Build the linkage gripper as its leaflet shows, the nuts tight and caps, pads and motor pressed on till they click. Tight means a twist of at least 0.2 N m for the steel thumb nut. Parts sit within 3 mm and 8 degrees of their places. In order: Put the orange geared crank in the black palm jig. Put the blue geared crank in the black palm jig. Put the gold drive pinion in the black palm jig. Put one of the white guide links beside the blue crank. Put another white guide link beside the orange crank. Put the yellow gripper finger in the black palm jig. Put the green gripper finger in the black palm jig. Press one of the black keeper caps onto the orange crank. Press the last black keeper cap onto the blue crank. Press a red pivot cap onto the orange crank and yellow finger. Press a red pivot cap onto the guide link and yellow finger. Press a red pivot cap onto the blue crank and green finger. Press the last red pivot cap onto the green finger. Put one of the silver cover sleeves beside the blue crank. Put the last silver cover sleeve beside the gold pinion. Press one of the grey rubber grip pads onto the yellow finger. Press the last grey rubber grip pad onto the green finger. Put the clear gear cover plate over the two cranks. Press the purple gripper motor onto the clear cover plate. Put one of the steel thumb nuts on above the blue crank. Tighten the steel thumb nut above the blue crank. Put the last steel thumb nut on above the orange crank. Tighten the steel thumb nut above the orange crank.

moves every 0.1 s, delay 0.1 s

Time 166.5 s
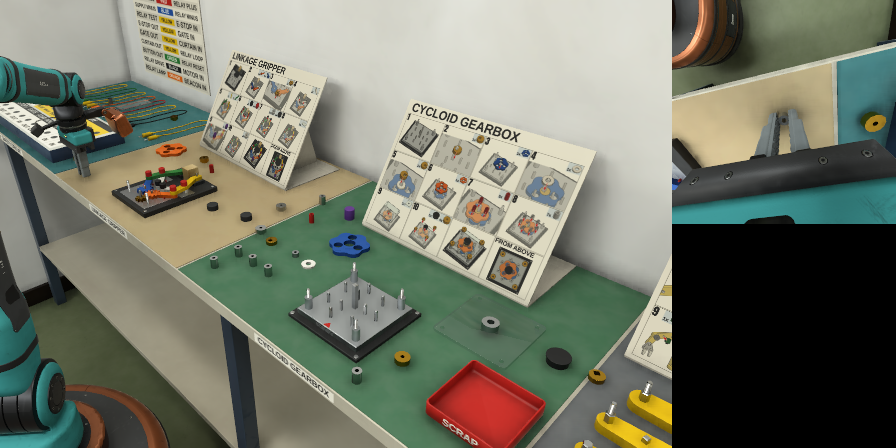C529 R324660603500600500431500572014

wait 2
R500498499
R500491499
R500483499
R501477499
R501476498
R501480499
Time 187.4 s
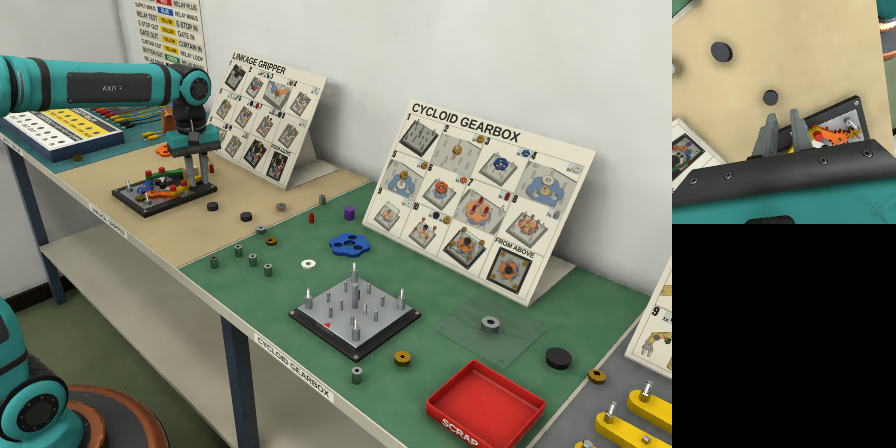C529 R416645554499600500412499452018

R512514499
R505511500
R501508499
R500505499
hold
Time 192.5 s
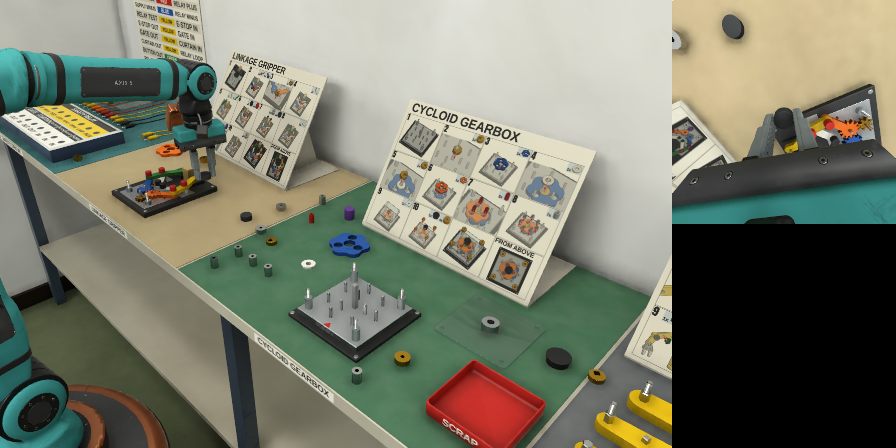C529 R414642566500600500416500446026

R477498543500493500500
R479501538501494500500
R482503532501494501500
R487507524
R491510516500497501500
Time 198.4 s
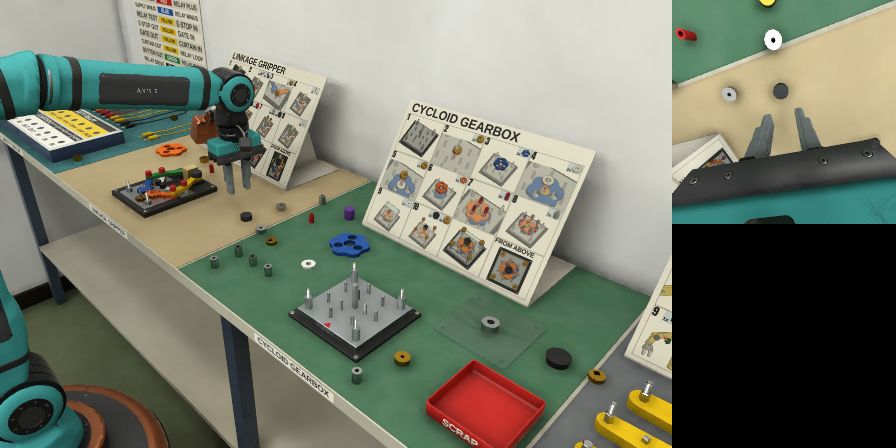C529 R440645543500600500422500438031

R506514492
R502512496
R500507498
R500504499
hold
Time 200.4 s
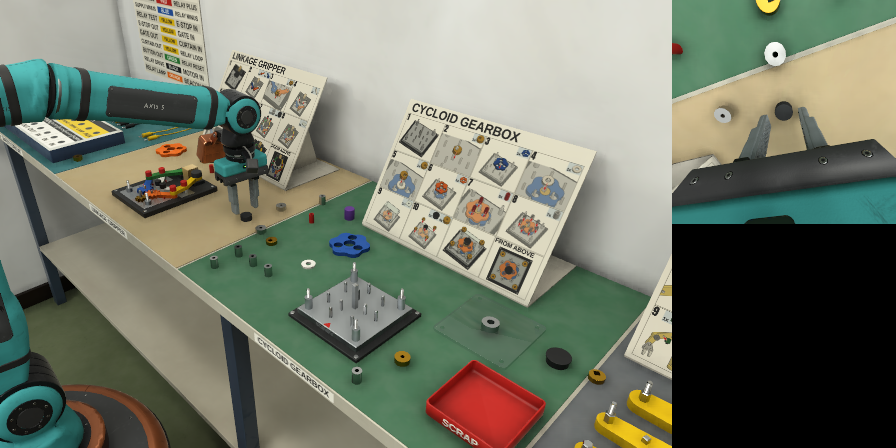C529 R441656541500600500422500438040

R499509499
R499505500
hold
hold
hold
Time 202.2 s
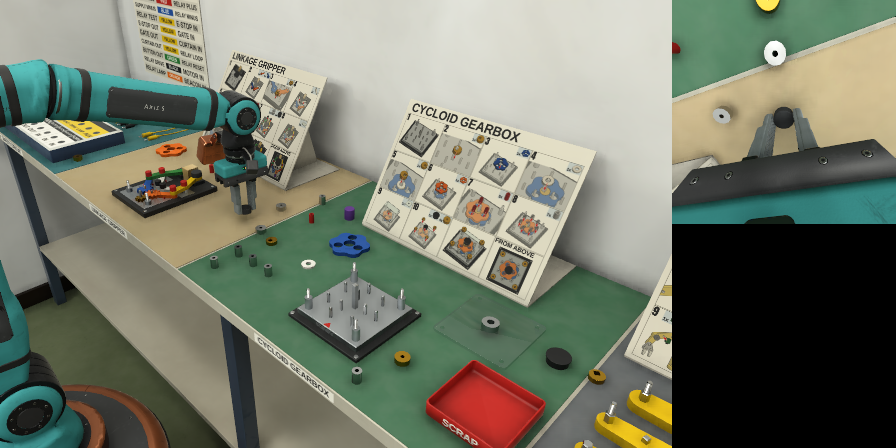C529 R441653541500600500422500438026

R499488499
hold
R499497500
hold
hold
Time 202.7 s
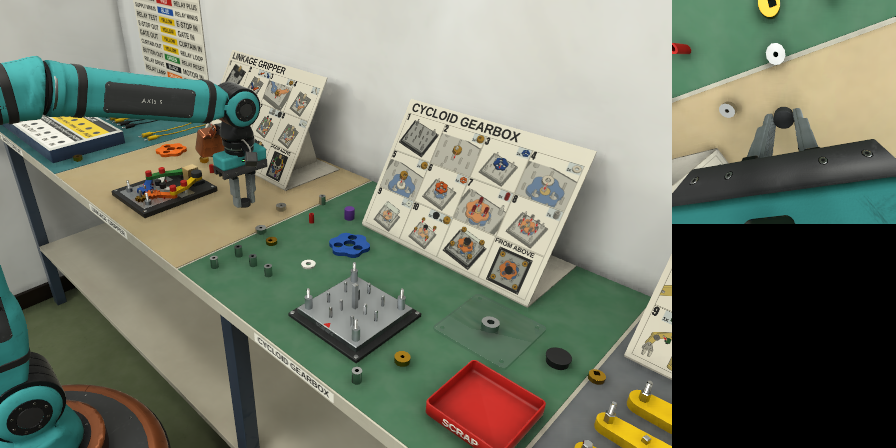C529 R441651541500600500422500438026

hold
R497490502
R492481506
R481475519
R469476533
R457483547
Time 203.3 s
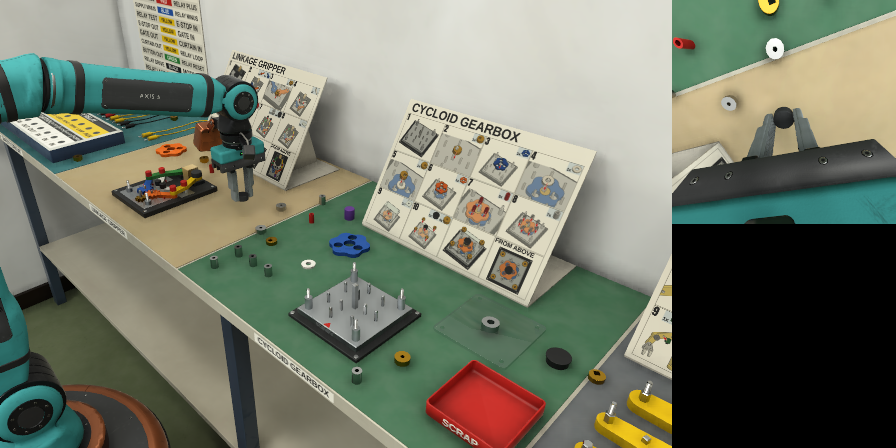C529 R438645545500600500422500438026

R449490556
R444495560
R442498562
R444499560
R448499556
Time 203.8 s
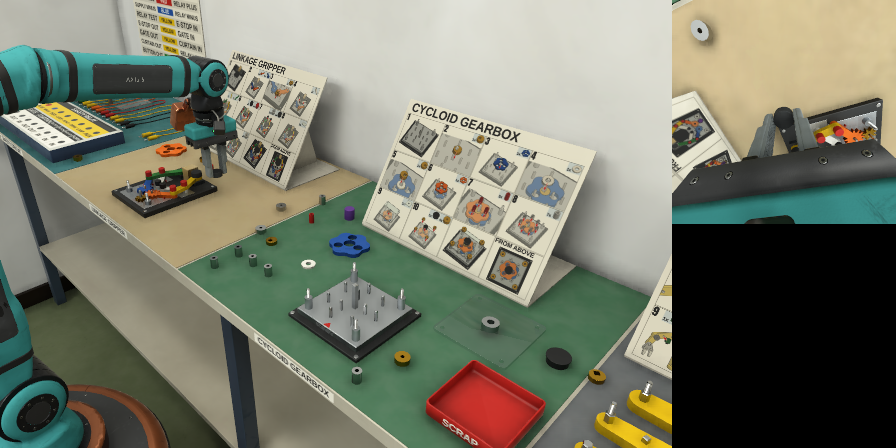C529 R418642568501600499422500438026

R453499551
R457501546
R463502540
R469503534
R476507525
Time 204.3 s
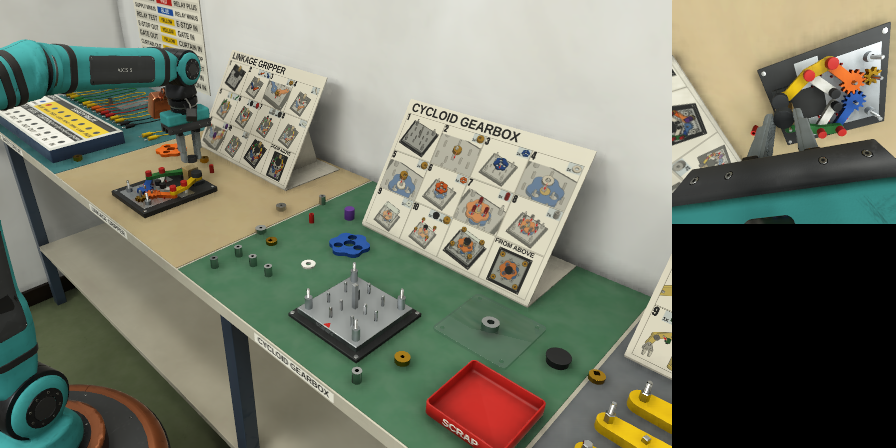C529 R400642588501600499422500438026

R483510517
R490511509
R496509504
R499507501
R500505500
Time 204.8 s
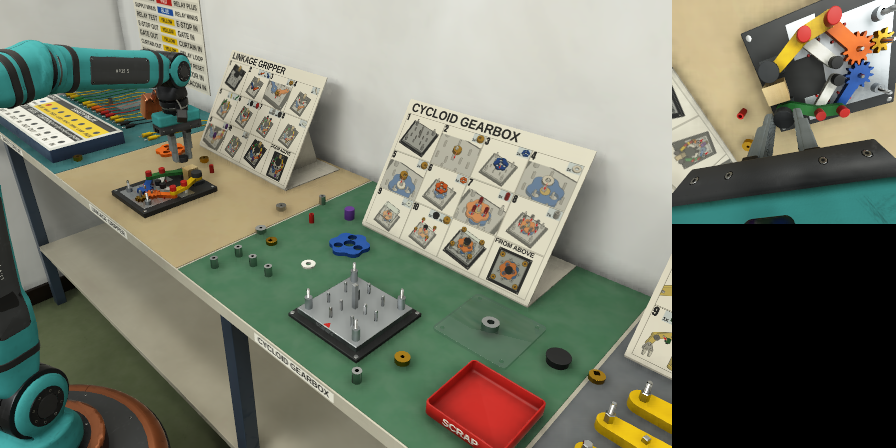C529 R394646595500600500422500438026

R500503499
R500502499
hold
hold
hold
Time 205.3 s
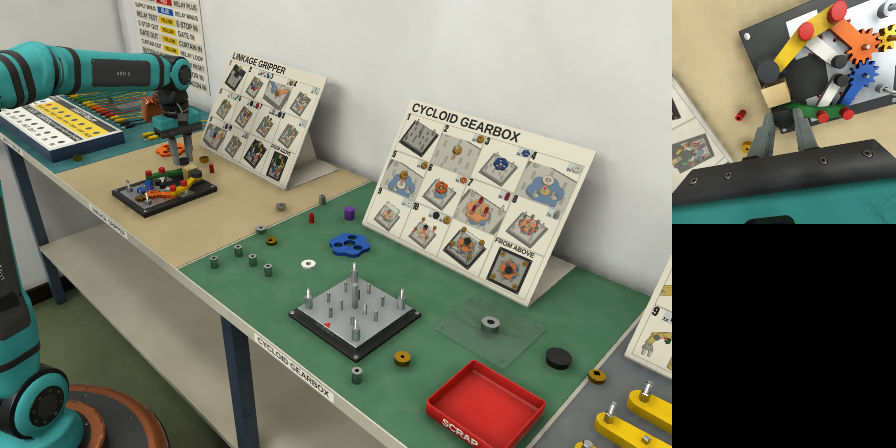C529 R394648595500600500422500438026

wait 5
R500500499
R500502499
R500504499
R500505499
R499506500
R499506500
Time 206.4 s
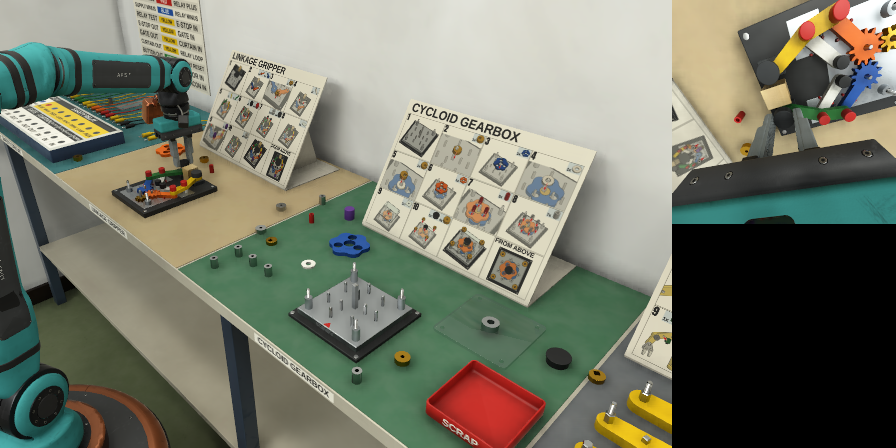C529 R394650595500600500422500438026

R499506500
R500505499
R500504499
R500504499
hold
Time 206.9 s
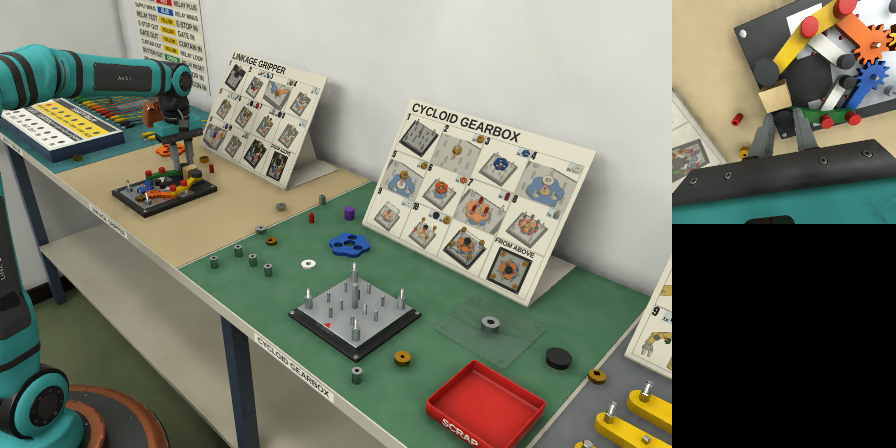C529 R394652595500600500422500438026

R500503499
R500502499
R500500499
R500498499
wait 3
R499498499500500500515
R499499499500500500505
hold
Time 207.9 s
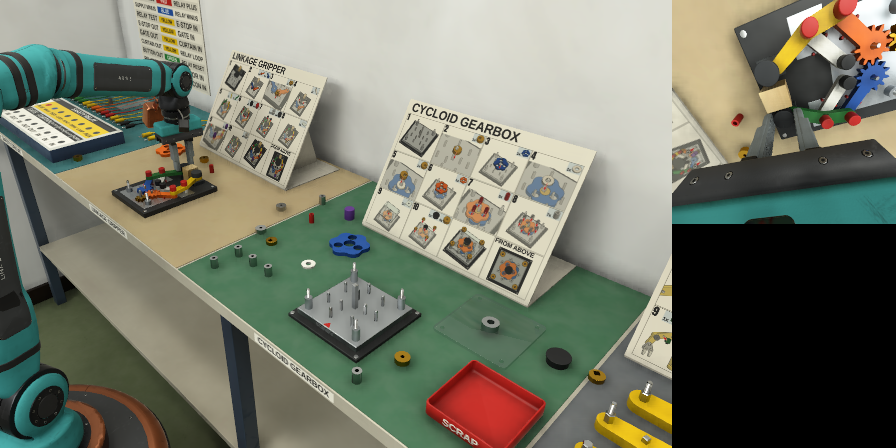C529 R394652595500600500422500438039

R500499499
R500495499
R500488499
R500481499
R500477499
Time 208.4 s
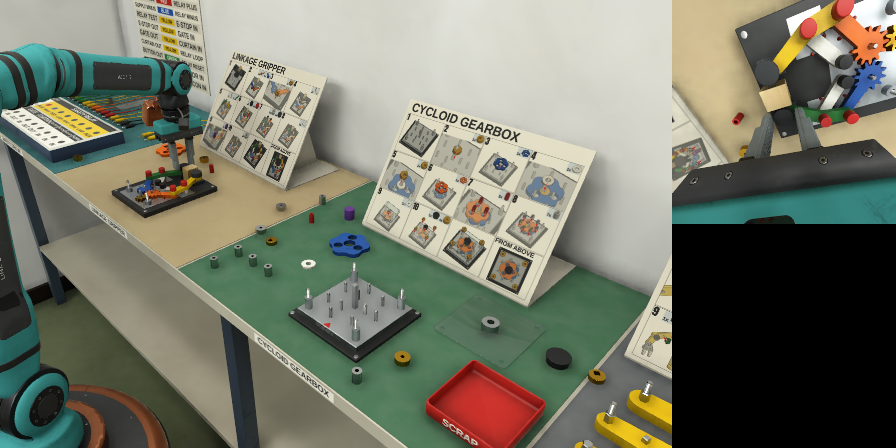C529 R394649595500600500422500438031

R500478499
R500483499
R500488499
hold
hold
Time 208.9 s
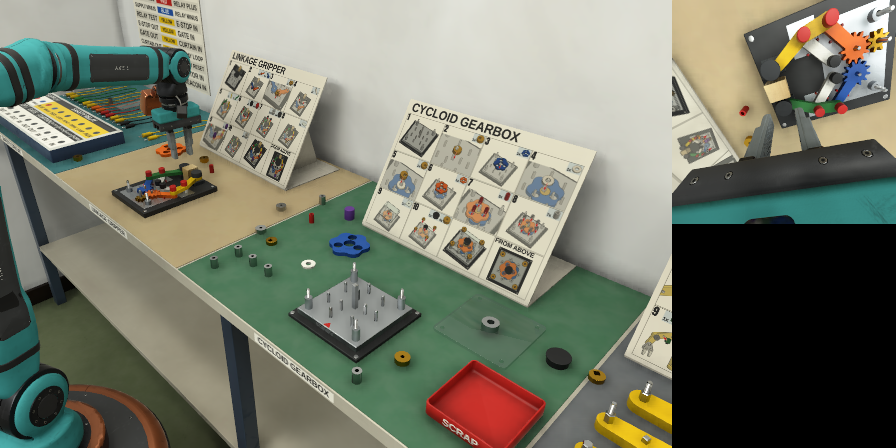C529 R394643595500600500422500438031

hold
hold
B501502500
B503509500
R499499500 B506519500
B509530500
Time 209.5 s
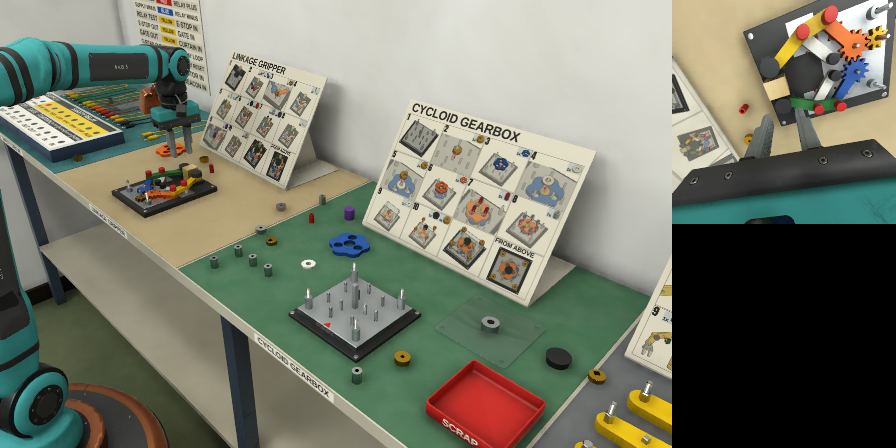C529 R392643597500600500422500438031

B512541500
B515550500
B517557500
B519562501
B520567501
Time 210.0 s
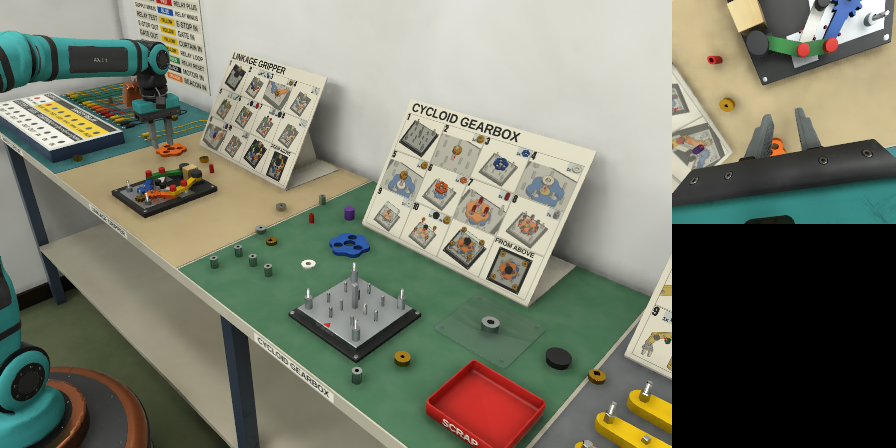C529 R373643616500600500422500438031

B520569501
B520569500
B520567500
B519564500
B517558501
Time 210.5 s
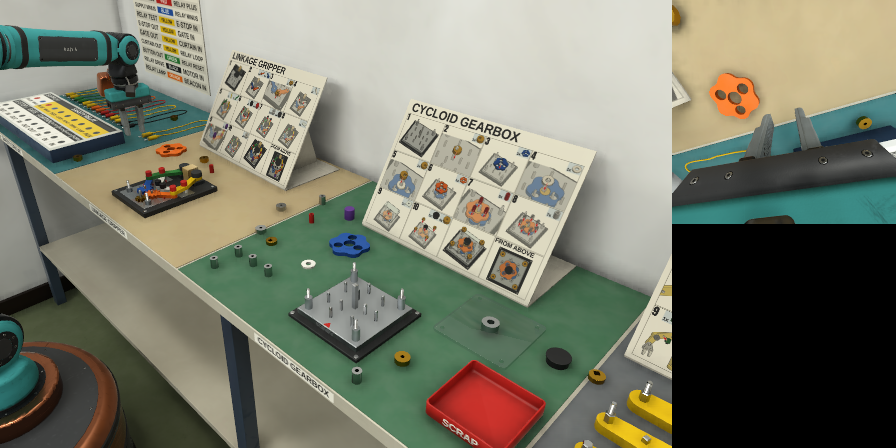C529 R347643640500600500422500437031

B515550501
B513541500
B510532500
B506521500
B503510500
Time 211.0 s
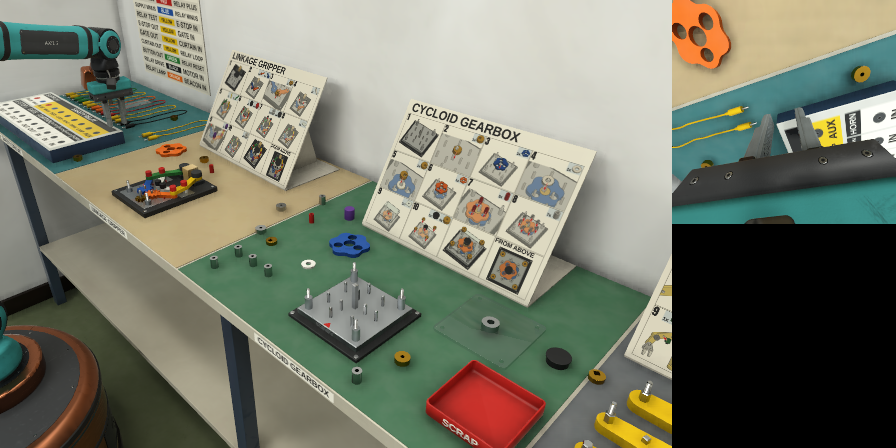C529 R331643655500600500422500437031

hold
hold
hold
hold
R498499508500496500539
R496499519500491500500
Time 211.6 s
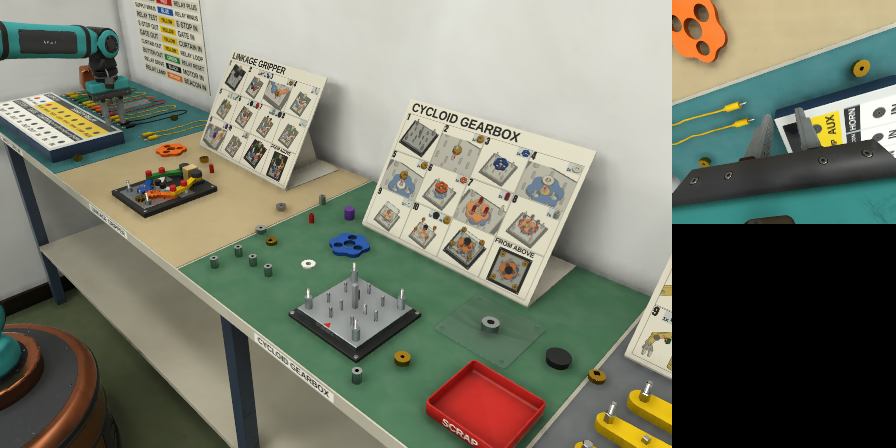C529 R331643655500600500422500437031

R492499535500482500500
R489499549500475500500
R485499563500468500500
R484499572500464500500
R482499577501461500500
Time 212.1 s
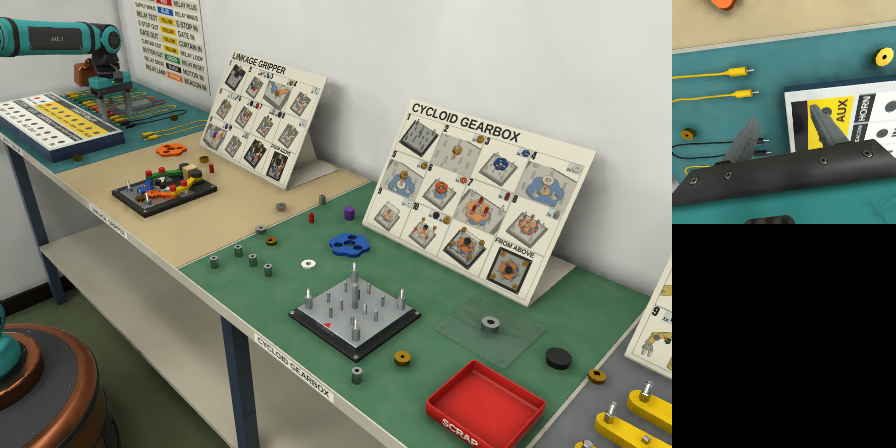C529 R328643673500600499445500417070

R482499578501461500500
R482499579501460501500
R482499579500460500500
R483500579500460500500
R483499577500461500500
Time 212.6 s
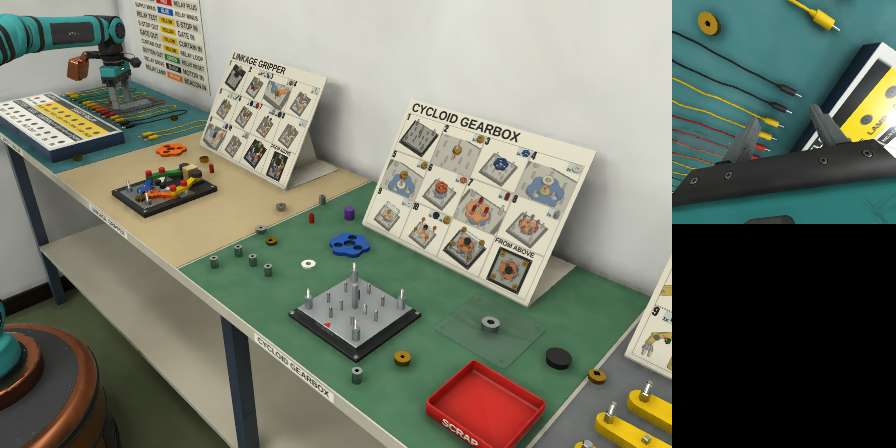C529 R321643706500600500499500400070

R484499573500463500500
R485499568500466501500
R486500562501469500500
R488501555501472500500
R490503547501476500500
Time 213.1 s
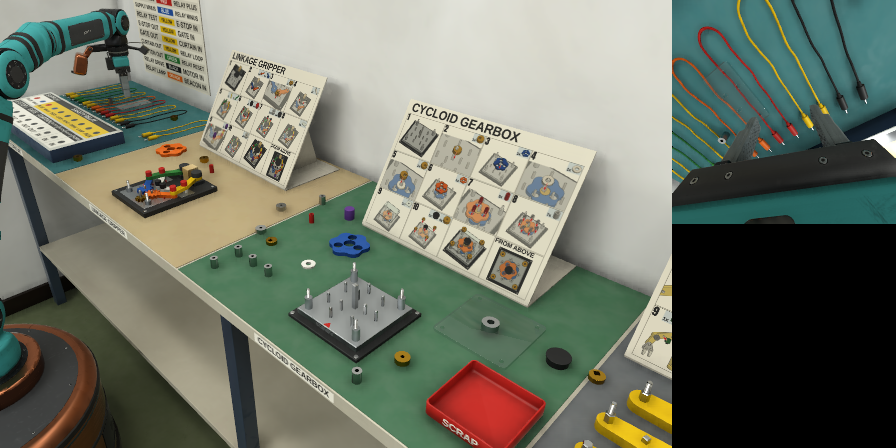C529 R315643735500600499548499412070

R492505540501480500500
R495510529500485500500
R496513519500490500500
R498513509
R499510503
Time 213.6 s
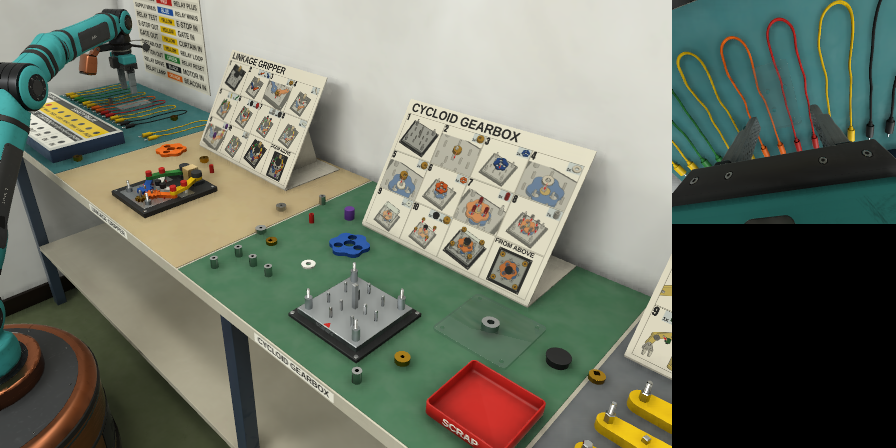C529 R312647750500600499568499427070

R500506500
R500503498
hold
hold
hold
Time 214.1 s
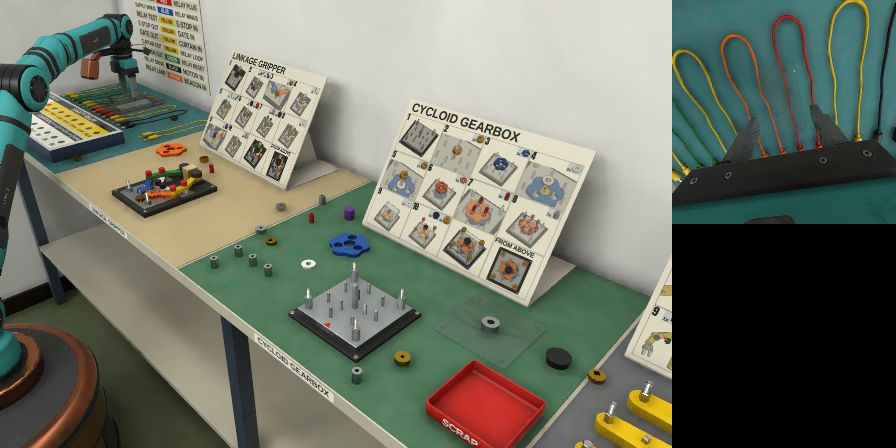C529 R312650750500600500569499427070

hold
hold
R501498499
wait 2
R503505500501499500500
R505512502
R505520502
R503523501500499501500
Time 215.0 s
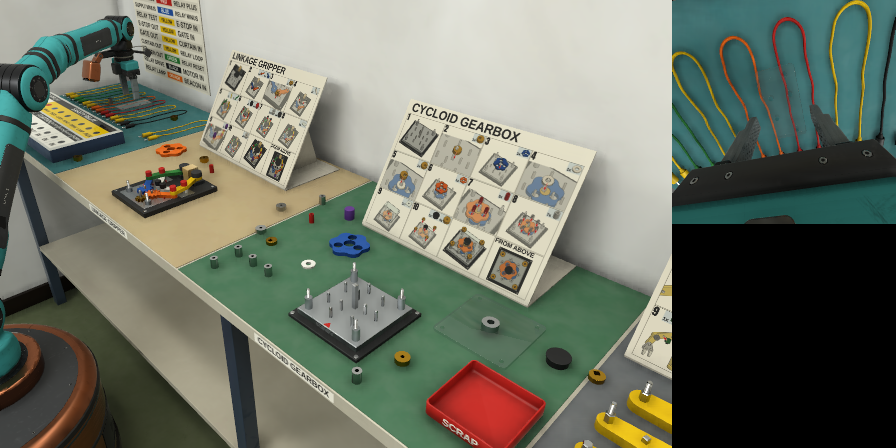C529 R313653751500600500569500428070

R502520499
R501514499
R501509498
hold
R500501499
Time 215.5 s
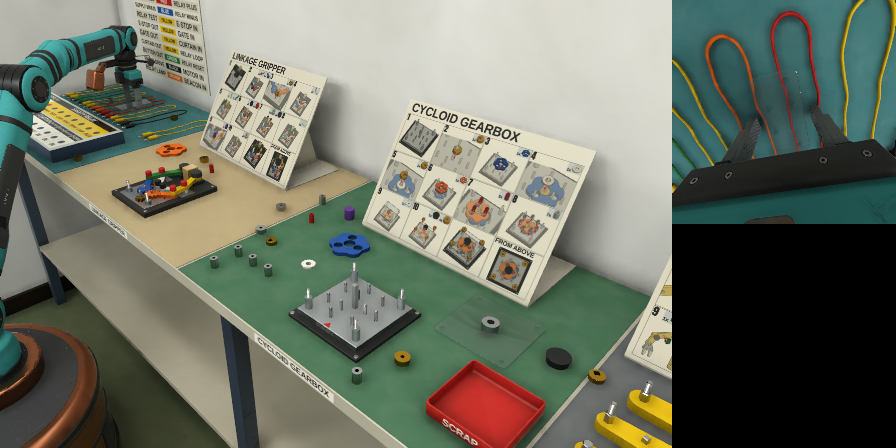C529 R313660751500600500570500428070

hold
hold
hold
R501498498500500500460
R501498498500500500460
R501498498500500500460
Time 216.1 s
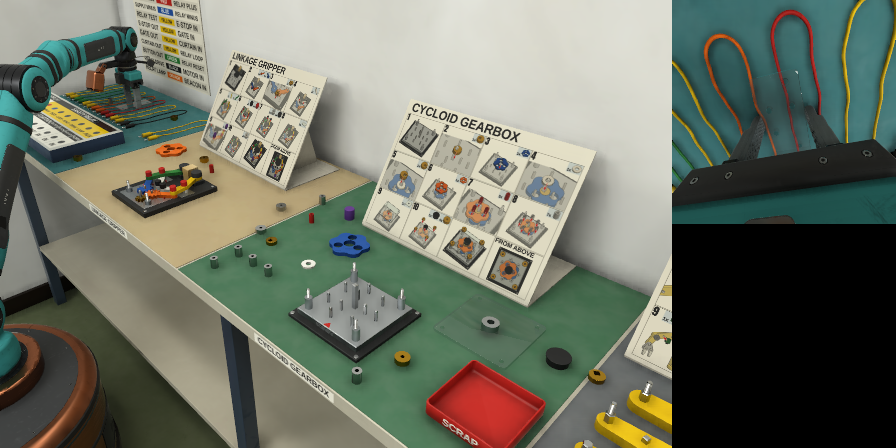C529 R313660751500600500570500428056

R500498499500500500490
R500498499500500500490
R500498499500500500490
R500497499
R500491499
R500483499
R501476499
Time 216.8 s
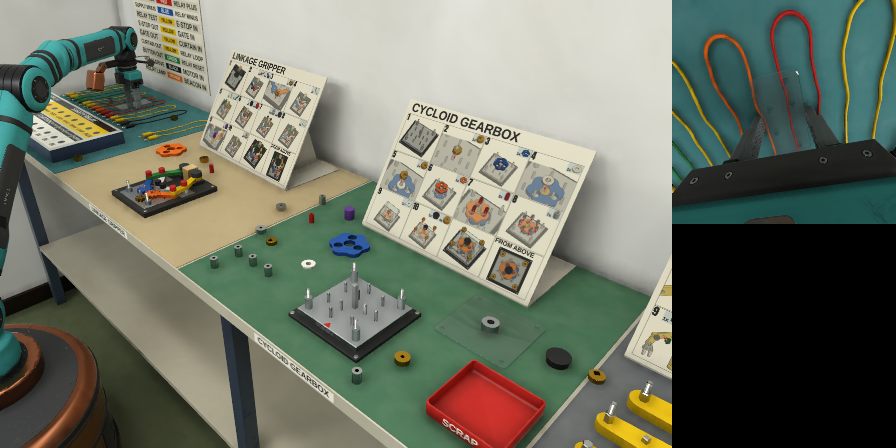C529 R313659751500600500570500428056

R501475498
R501479498
R500484499
hold
R500495499
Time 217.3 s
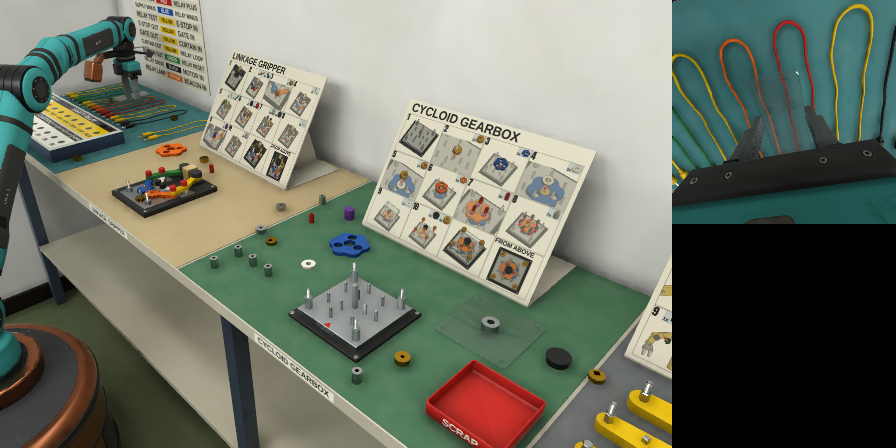C529 R313651751500600500570500428056

hold
hold
R502489495500501500500
R504481489500502500500
R509474474500506500500
R515475457500510500500
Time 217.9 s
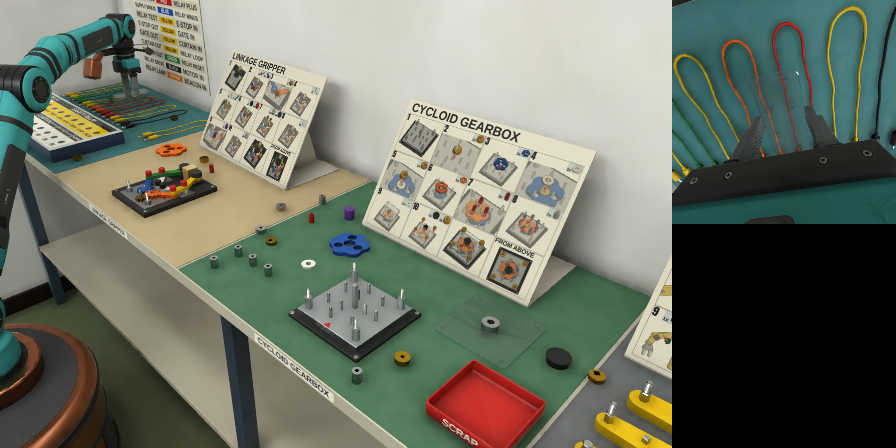C529 R314648750500600500569500427056

R521481439500514500500
R525488428501517500500
R526494422500519500500
R528497419500519500500
R527498419499519500500
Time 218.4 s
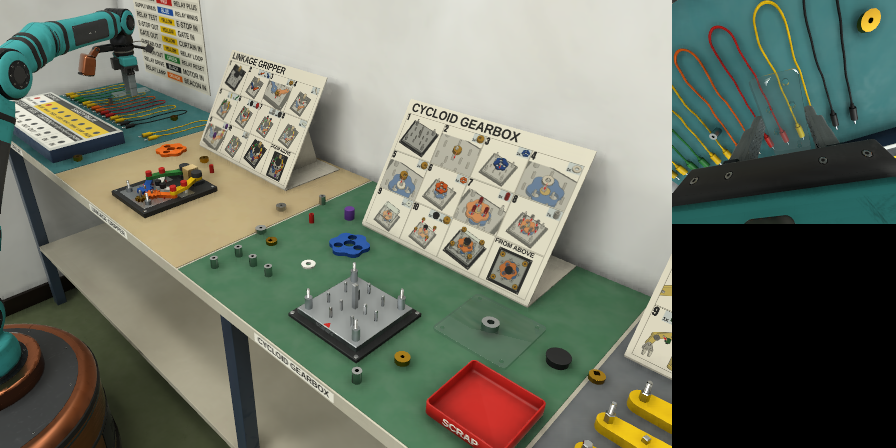C529 R322642724500600501551501414056

R528498419500519500500
R527498419500520500500
R528498419500520500500
R528498419499520500500
R528498419499519500500
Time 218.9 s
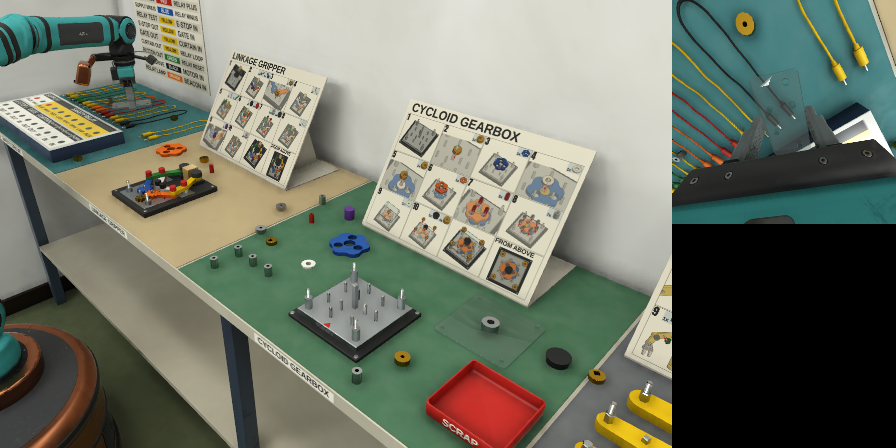C529 R333642691500600501525501403056

R528498419499519500500
R527498419499519500500
R527498419499519500500
R527499420500520500500
R527499420500520499500
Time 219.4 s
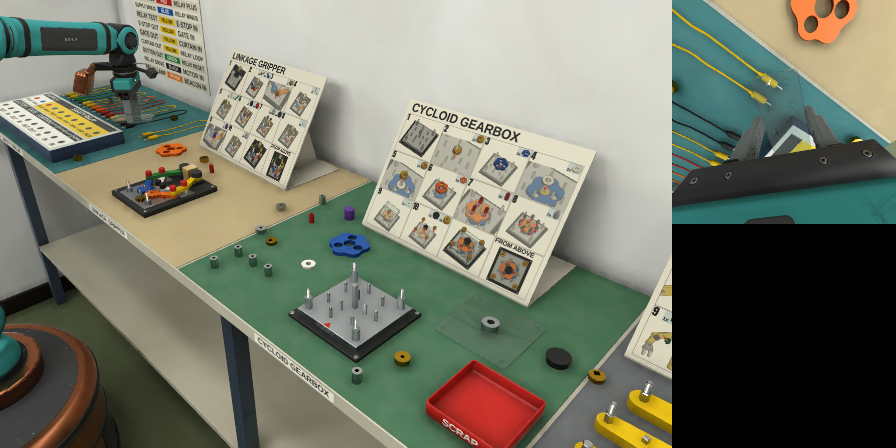C529 R344642657499600500498500400056

R527498420500520499500
R527498419499519499500
R528498419499519500500
R528499419499519500500
R527498420499520500500
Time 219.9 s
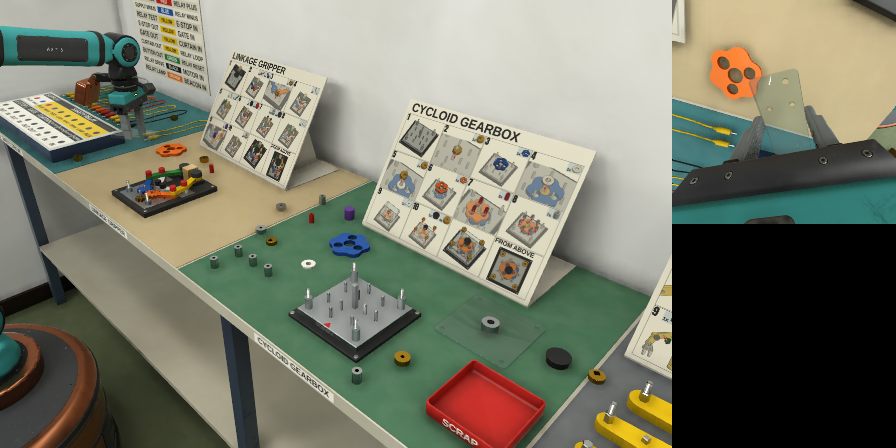C529 R355642624500600501470501405056

R527498420499520499500
R527498421499519499500
R526498424499518499500
R524498428499517500500
R522499435499516500500
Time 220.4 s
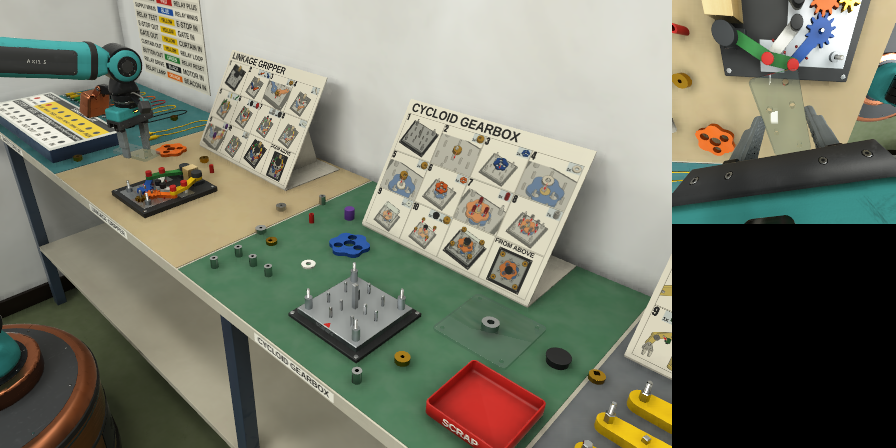C529 R366642592500600501445501416056

R520499441499514500500
R518500449499512499500
R515501457499510499500
R512503467499508499500
R508506476499506500500
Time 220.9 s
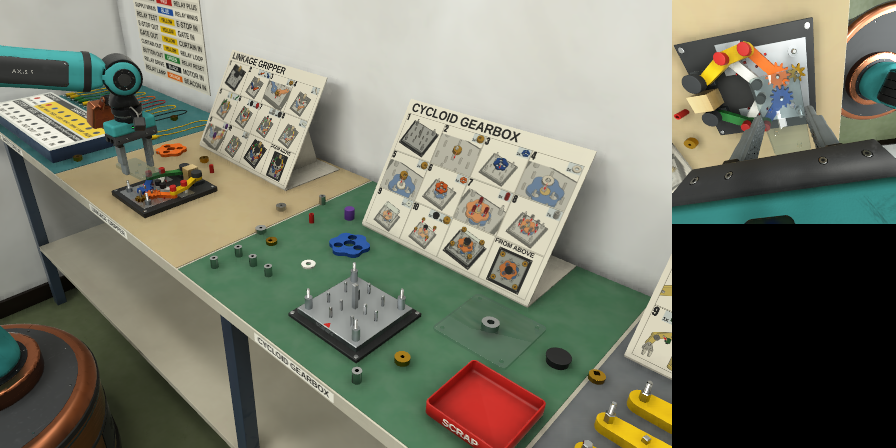C529 R373643570500600501431500428056

R505507485
R502507493
R500506497
R500504499
R500503500
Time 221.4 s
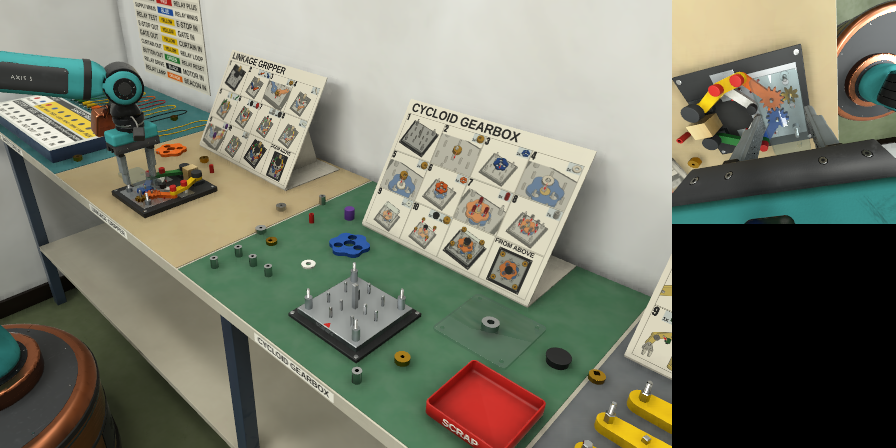C529 R375646565499600500428500431056

R500501500
hold
hold
R499499499
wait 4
R498499500
R497499500
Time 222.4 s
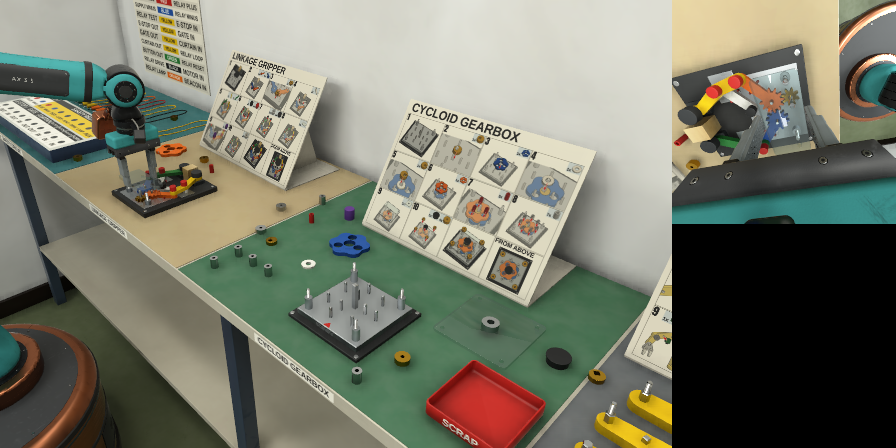C529 R375647565500600500428500431056

hold
R498499500
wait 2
R500500500
R500502500
R500504500
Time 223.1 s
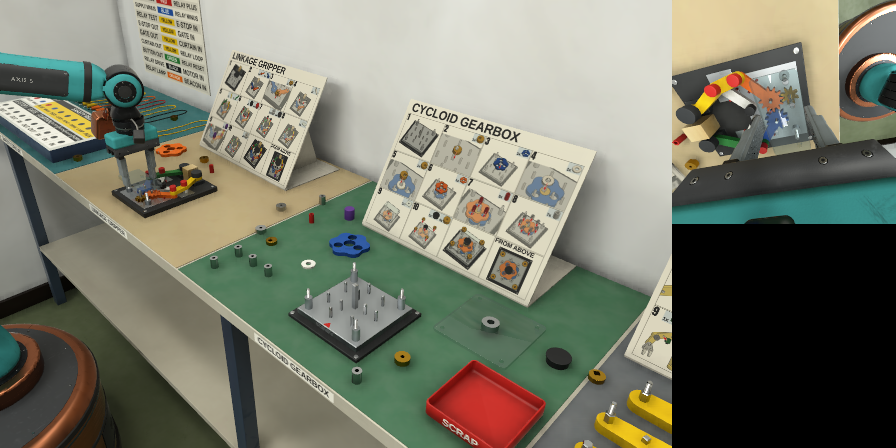C529 R375648565500600500428500431056

R499506500
R499506499
R499506499
R499505499
R499505500
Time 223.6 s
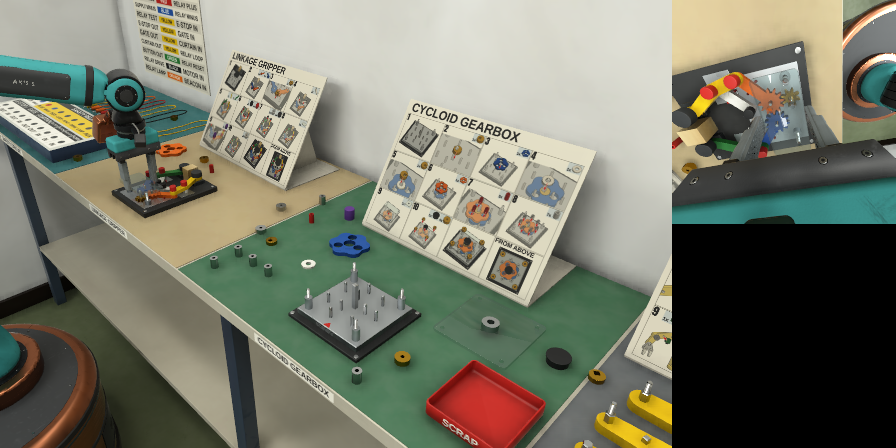C529 R375650565499600500428500431056

R499506500500500499500
R499506500
R499506499
R499506499
R499505499
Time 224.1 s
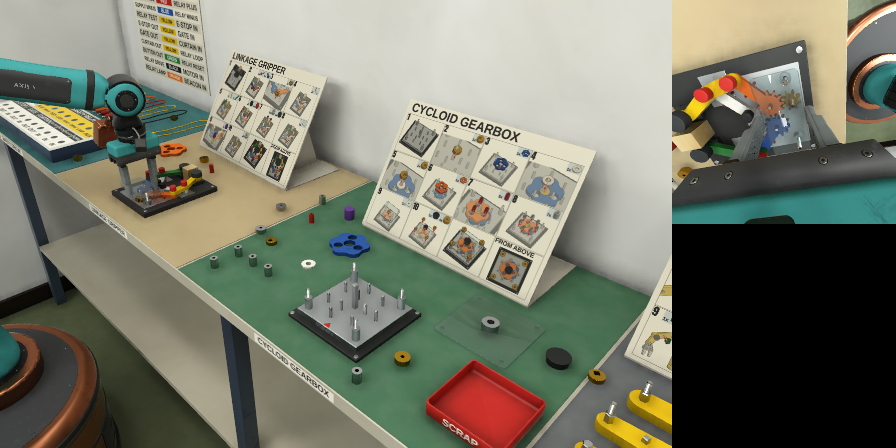C529 R375653565500600500428500431056

hold
hold
R499500500500500500514
R499500500500500500504
hold
